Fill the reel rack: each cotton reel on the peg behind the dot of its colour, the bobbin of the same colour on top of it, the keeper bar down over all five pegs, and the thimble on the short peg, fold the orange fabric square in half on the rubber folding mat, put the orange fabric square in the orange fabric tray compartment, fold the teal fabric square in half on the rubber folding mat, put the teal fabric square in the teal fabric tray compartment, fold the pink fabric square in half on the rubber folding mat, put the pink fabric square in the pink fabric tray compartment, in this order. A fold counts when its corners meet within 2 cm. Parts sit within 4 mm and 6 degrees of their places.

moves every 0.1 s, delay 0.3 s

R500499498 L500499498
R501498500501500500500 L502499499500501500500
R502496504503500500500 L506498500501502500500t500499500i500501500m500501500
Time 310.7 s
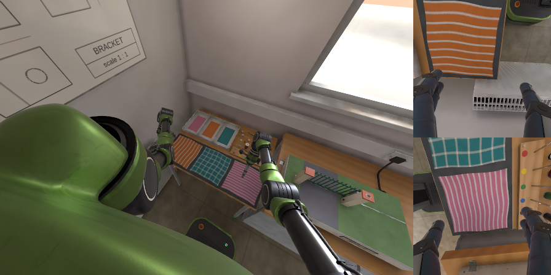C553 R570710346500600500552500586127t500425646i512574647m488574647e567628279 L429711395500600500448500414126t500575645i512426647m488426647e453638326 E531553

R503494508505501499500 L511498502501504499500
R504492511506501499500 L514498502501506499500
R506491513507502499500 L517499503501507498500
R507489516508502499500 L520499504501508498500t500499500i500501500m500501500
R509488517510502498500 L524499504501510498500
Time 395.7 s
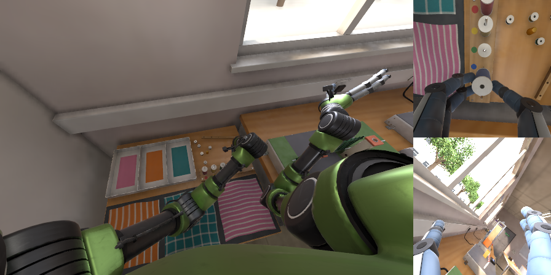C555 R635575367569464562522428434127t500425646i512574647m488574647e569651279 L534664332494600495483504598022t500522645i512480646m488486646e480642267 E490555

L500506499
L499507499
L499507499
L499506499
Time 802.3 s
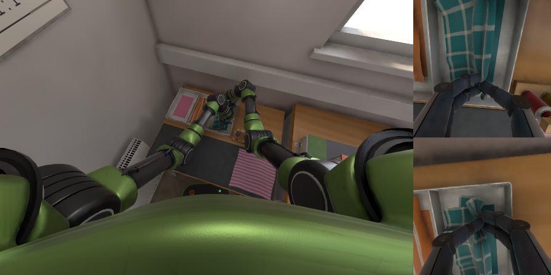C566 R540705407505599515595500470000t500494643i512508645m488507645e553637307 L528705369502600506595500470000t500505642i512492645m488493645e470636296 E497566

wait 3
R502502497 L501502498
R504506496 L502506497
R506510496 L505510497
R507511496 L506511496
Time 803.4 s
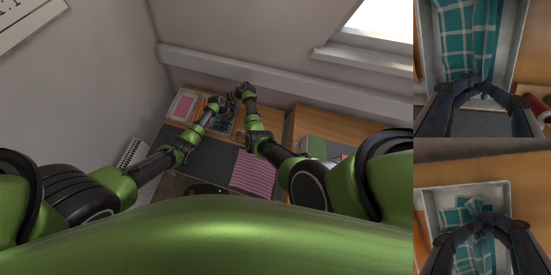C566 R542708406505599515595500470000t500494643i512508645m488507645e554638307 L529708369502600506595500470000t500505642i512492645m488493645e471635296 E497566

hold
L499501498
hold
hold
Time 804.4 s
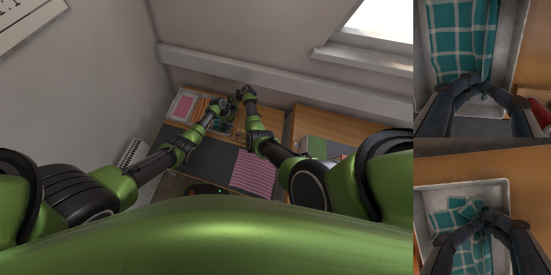C566 R543713406505599515595500470000t500494643i512508645m488507645e555637307 L531713368502600506595500470000t500505642i512492646m488493645e472634297 E497566

R500496499t500489502i500508501m500509501 L500496498t500512503i500492501m500492502
R500495498t500488502i500509501m500510501 L500495498t500513502i500491501m500491501
R501493497t500491502i500507501m500507501 L501493498t500509501i500493501m500493501
R501491497t500494501i500506501m500505501 L501491498t500506500i500494500m500494500
R502488498 L502488498
R502486498i500502500m500502500 L502486498i500498500
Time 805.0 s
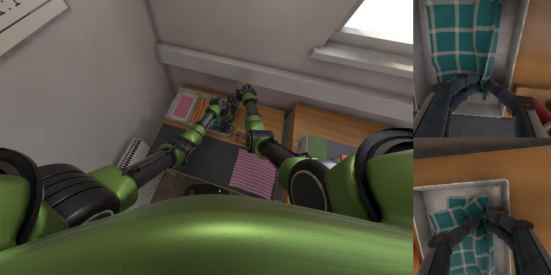C566 R543712406505599515595500470013t500485645i512514646m488515646e555638307 L531712368502600506595500470012t500515645i512486646m488486646e472635297 E497566

R501482499 L501483498
R500481499 L500481498
R498480499 L498480499
R496481500t500499500i500501500m500501500 L496480500t500501500i500499500m500499500
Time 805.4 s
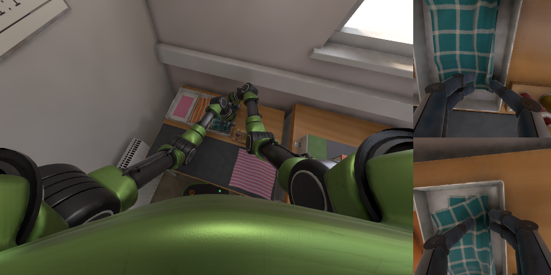C566 R544708405505599515595500470024t500479646i512520647m488519647e555639306 L532708368502600506595500470024t500521645i512480646m488480646e472635296 E497566

R494482501 L494482501
R493485502i500501500m500501500 L493485501
R494488501 L493489501
R495492500 L495493501
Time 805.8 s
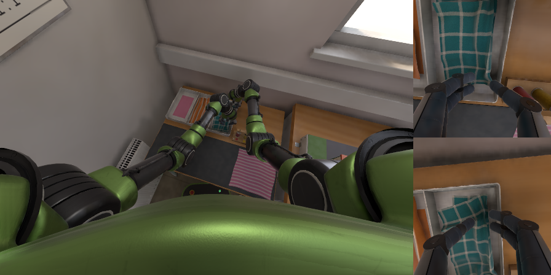C566 R544702405505599515595500470025t500479646i512520647m488520647e555639305 L532702368502600506595500470024t500521645i512480646m488480646e471636295 E497566

L497496500
hold
hold
L499499499
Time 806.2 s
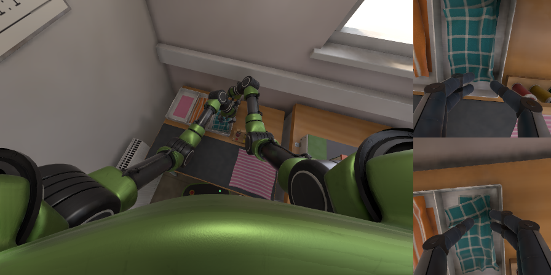C566 R542697406505599515595500470026t500478646i512521647m488521647e554639305 L530697368502600506595500470026t500522645i512479646m488479646e470637294 E497566

hold
R499499500 L498499499
R498502503500499499500 L496501499
R496505506499499498500t500501500 L492504499t500499500i500501500m500501500
R493509511499500496500 L487508500t500496499i500503499m500503499
R491512514499500494500i500499500m500499500 L484510501t500499500i500501500m500501500
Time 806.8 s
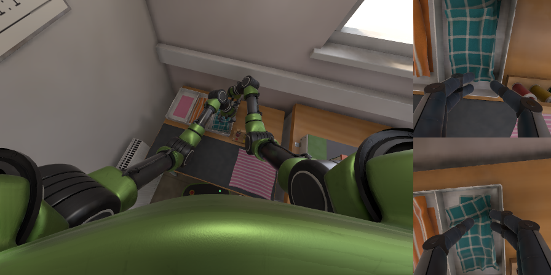C566 R542697406505599515595500470026t500478646i512521647m488521647e554638306 L529697368502600506595500470026t500522645i512479646m488479646e470637294 E497566

R490514515499500492500 L483511501t500496499i500503499m500503499
R491515515499499492500t500501500i500498500m500498500 L484512500499500500500t500501500i500499500m500499500
R492516513500500492500i500499500m500499500 L486514499t500496499i500503499m500503499
R494518510500500493500t500501500i500499500m500499500 L488516499t500501501i500499501m500499501
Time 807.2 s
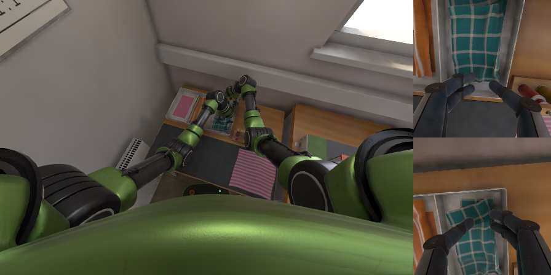C566 R540701411510599514595494470025t500479646i512521647m488521647e552633313 L525700369502600506595500470022t500520645i512481646m488481646e467638294 E497566

R496520507500500495500 L491518499t500497500i500502500m500502500
R497519504500499497500 L493517499t500493498i500506499m500506499
R498516502 L496514499t500499500i500501500m500501500
R499511499 L497510499t500503501i500498501m500499501
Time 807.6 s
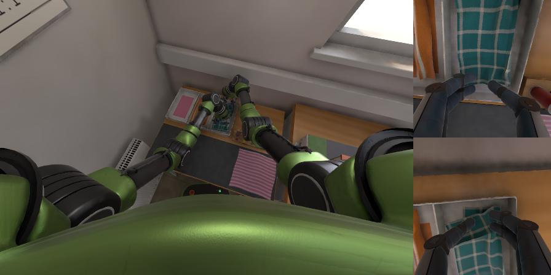C566 R538708415519597513594485471023t500480646i512519647m488519647e549625321 L521706369502600505595500470020t500518645i512482646m488481646e466638294 E497566

Li500497501m500497501
hold
hold
R500498497
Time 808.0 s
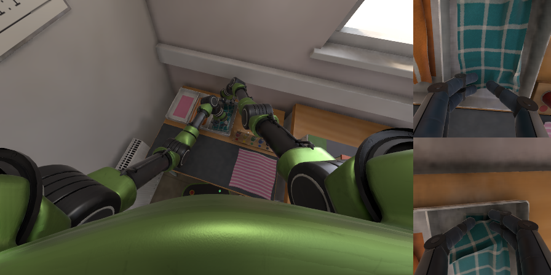C566 R537714417521597513594483471022t500480646i512519647m488519647e548618327 L519711369502600504595500470015t500516644i512484646m488484646e466638294 E497566

hold
hold
hold
R499498497
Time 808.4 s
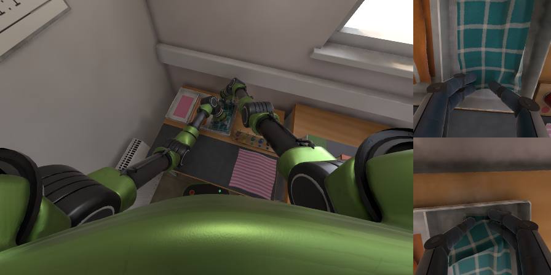C566 R537714417521597513594484471022t500480646i512519647m488519647e548617328 L519711369502600505595500470019t500519645i512482646m488482647e466638294 E497566

R499500497
R499501496
R500500496
hold
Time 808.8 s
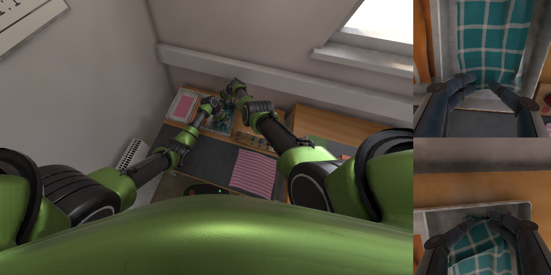C566 R537715417521597513594484471022t500480646i512519647m488519647e548615329 L519711369502600505595500470019t500519645i512482646m488482647e466638294 E497566

hold
hold
hold
hold
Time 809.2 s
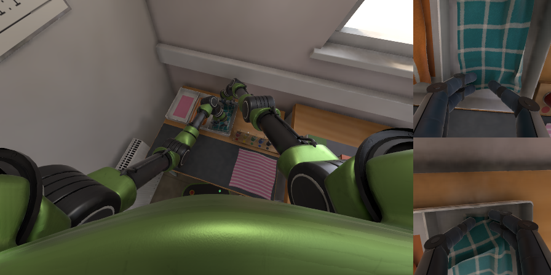C566 R537715417521597513594484471022t500480646i512519647m488519647e548612331 L519711369502600505595500470019t500519645i512482646m488482647e466638294 E497566

hold
hold
Re500496503
hold
Re499492505
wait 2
Re500504497
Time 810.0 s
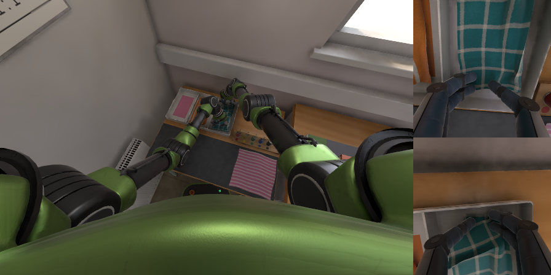C566 R537715417521597513594484471022t500480646i512519647m488519647e548610332 L519711369502600505595500470019t500519645i512482646m488482647e466638294 E497566

hold
Re500508495
hold
Re500508495
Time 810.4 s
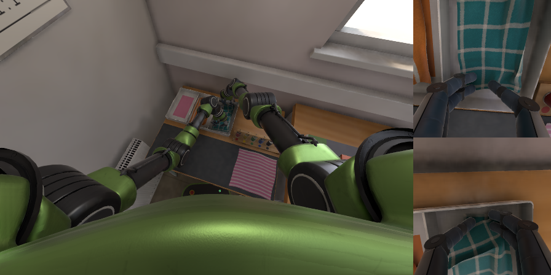C566 R537715417521597513594484471022t500480646i512519647m488519647e547609333 L519711369502600505595500470019t500519645i512482646m488482647e466638294 E497566

hold
hold
hold
hold
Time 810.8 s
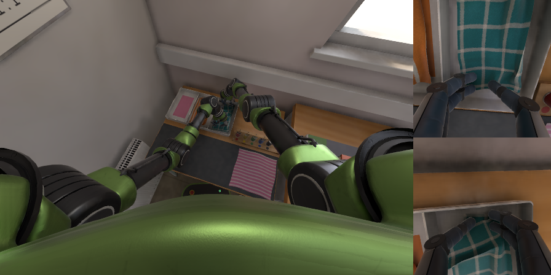C566 R537715417521597513594484471022t500480646i512519647m488519647e548612331 L519711369502600505595500470019t500519645i512482646m488482647e466638294 E497566

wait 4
Re500497502
hold
Rt500499500
hold
Re499497502
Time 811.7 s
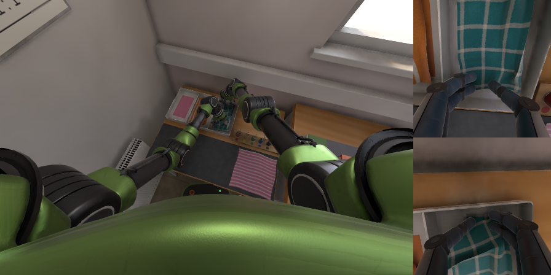C566 R537715417521597513594484471022t500480646i512519647m488519647e548612331 L519711369502600505595500470019t500519645i512482646m488482647e466638294 E497566

hold
hold
hold
hold
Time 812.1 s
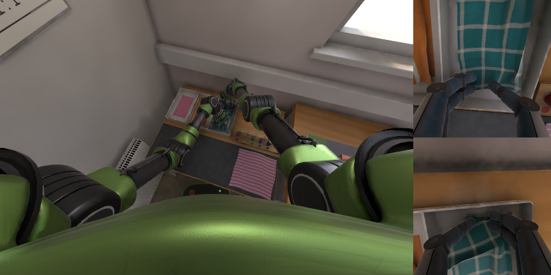C566 R537715417521597513594484471022t500480645i512519647m488519647e548612331 L519711369502600505595500470019t500519645i512482646m488482647e466638294 E497566

hold
hold
hold
hold
R500499496
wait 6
Rt500499501
hold
hold
hold
hold
hold
R500500496501500501500
R500500496501500502500
R501499496
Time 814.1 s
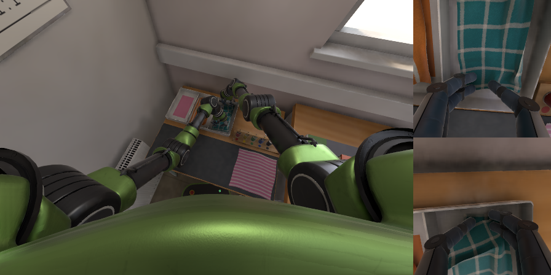C566 R537715417520597513594484471022t500481646i512519647m488519647e548611332 L519711369502600505595500470019t500519645i512482646m488482647e466638294 E497566

hold
hold
R500499496
hold
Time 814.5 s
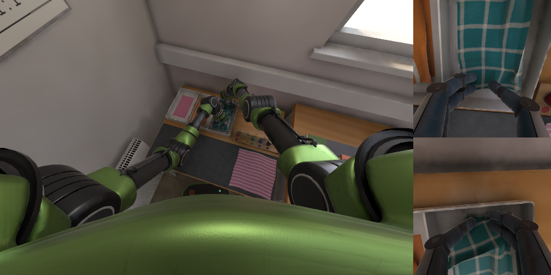C566 R540714418519597514594486470022t500480646i512519647m488519647e550611332 L521710370502600505595500469019t500519645i512482646m488482647e467636296 E497566

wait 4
Rt500498500
R500499496500500501500
Rt500496500i500502500m500502500
R499498496501500501500t500496501
R499498496501500501500t500494501i500503500m500503500
Rt500494501
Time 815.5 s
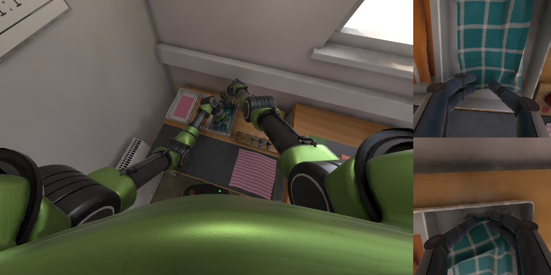C566 R537716417518597514595486471022t500480645i512519647m488519647e548612331 L519711369502600505595500470019t500519645i512482646m488482647e466638295 E497566

R499499497500500501500t500493501i500503500m500503500
R498499497500500501500
Rt500493500i500503500m500503500
Rt500493500
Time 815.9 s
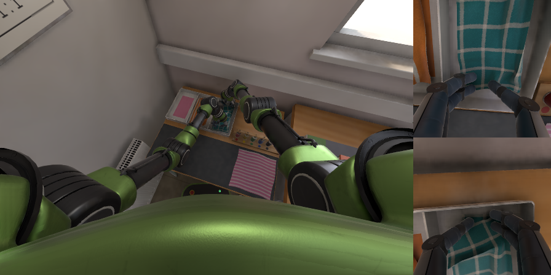C566 R537716417516598515595488471029t500476645i512522647m488522647e549613330 L519712369502600505595500470019t500519645i512482646m488482647e466638295 E497566

R499499496501500501500t500493500i500503500m500503500
R498499496t500494501
Rt500494501i500503500m500503500
hold
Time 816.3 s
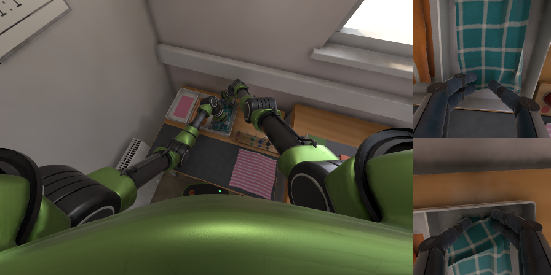C566 R537716417515598515595489471036t500472645i512525647m488525647e549613330 L519712369502600505595500470019t500519645i512482646m488482647e466638295 E497566

R498499497500500500500
Rt500497501
Rt500498501
hold
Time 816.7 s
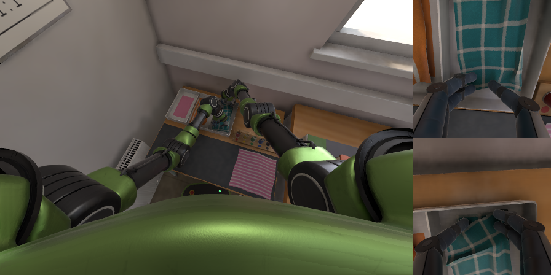C566 R537716417514598516595491471043t500468645i512528647m488528647e549617328 L519712369502600505595500470019t500519645i512482646m488482647e466638295 E497566

Rt500499500
Rt500499500
Rt500500499
Rt500501500
R500499496500500500500
R500499496500500501500i500498499m500498499
R501500496501500502500t500505499i500495499m500495499
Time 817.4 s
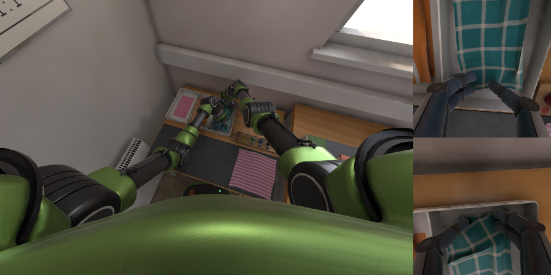C566 R537716417514598515595491471043t500468645i512528647m488528647e549617328 L519712369502600505595500470019t500519645i512482646m488482647e466638295 E497566

Rt500507499i500494499m500494499
R500499496500500501500t500501500i500502500m500502500
Rt500498501m500504501
hold
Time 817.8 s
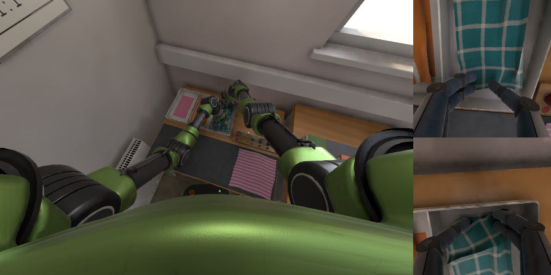C566 R537716417512598516595493471035t500473645i512524646m488524646e550618327 L519712369502600505595500470019t500519645i512482646m488482647e466638294 E497566

R500499497t500497501
R500500497t500496501
hold
hold
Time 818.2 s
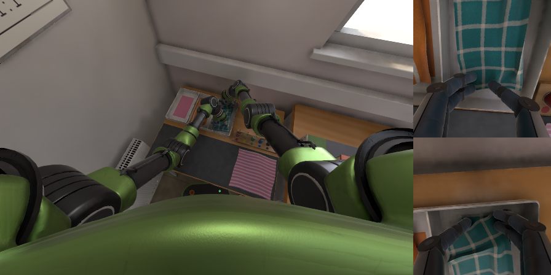C566 R537716417511598516595494471038t500473645i512528646m488528647e550618327 L519712369502600505595500470019t500519645i512482646m488482647e466638294 E497566

R499499497t500496501
hold
Rt500496501
Rt500496501
hold
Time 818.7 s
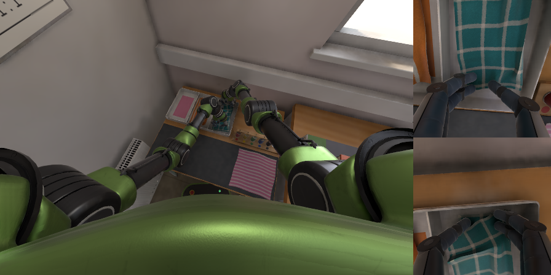C566 R539715418511598516595494470040t500472645i512528646m488528647e551614330 L521710370502600505595500469019t500519645i512482646m488482647e467637296 E497566

R499500496500500500500
R500500496501500502500
R500500496501500503500
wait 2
R499499496m500501500
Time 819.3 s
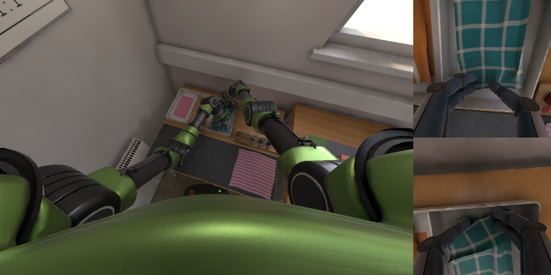C566 R539715418510598516595495470041t500470646i512528646m488528647e552615329 L521710370502600505595500469019t500519645i512482646m488482647e467637296 E497566

hold
hold
Rt500499500
Rm500501500
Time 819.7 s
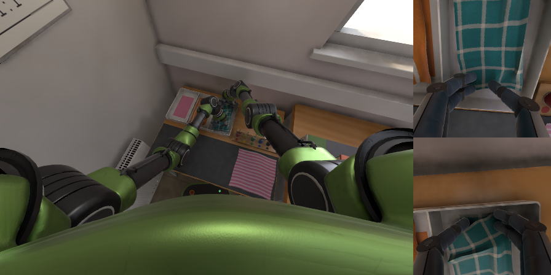C566 R537716417508598517596497471042t500469646i512528646m488527647e551618327 L519712369502600505595500470019t500519645i512482646m488482647e466638295 E497566

R499500497
Rm500502500
Rt500500501
Rt500500501
Rt500500501
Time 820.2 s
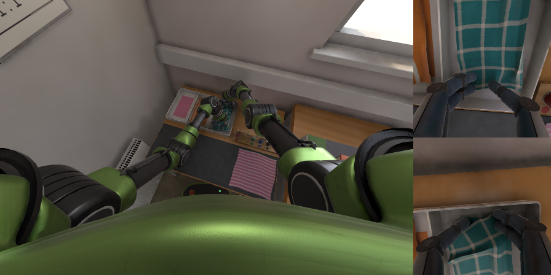C566 R537716417508598517596497471042t500470646i512528646m488528646e551618327 L519712369502600505595500470019t500519645i512482646m488482647e466638294 E497566

Rt500499500
R500500496t500500499m500500501
R500500496501500501500m500499500
R500499496501500502500
hold
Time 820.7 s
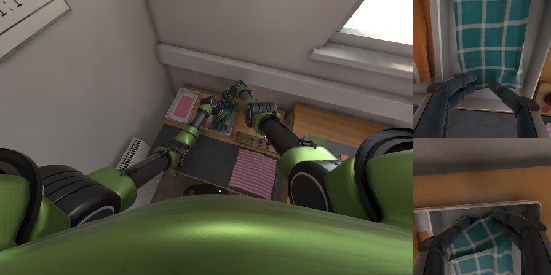C566 R539715418508598517595497470041t500470646i512528646m488529646e552616328 L521710370502600505595500469019t500519645i512482646m488482647e467637296 E497566

Rm500500501
hold
R499500497m500501501
Rm500501501
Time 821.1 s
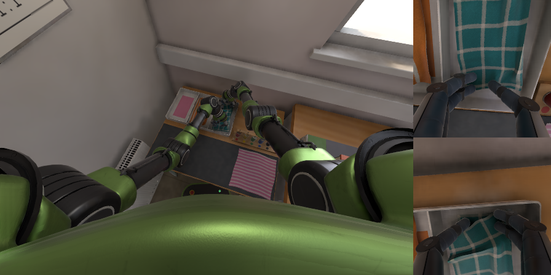C566 R537716417506598518596499471041t500470645i512528646m488528646e552620326 L519712369502600505595500470019t500519645i512482646m488482647e466638295 E497566

hold
R499499497
hold
Rm500501501
hold
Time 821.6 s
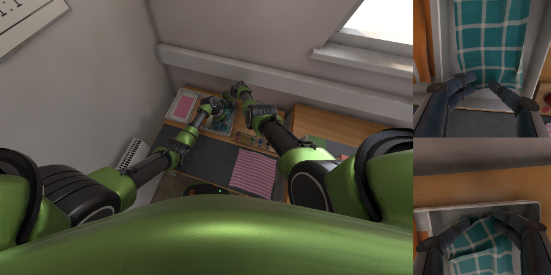C566 R539715418507598517595499469041t500470645i512528646m488528646e553618327 L521710370502600505595500469019t500519645i512482646m488482647e467637296 E497566

hold
R499500497
R499500497500500499500m500502501
hold
R499501497
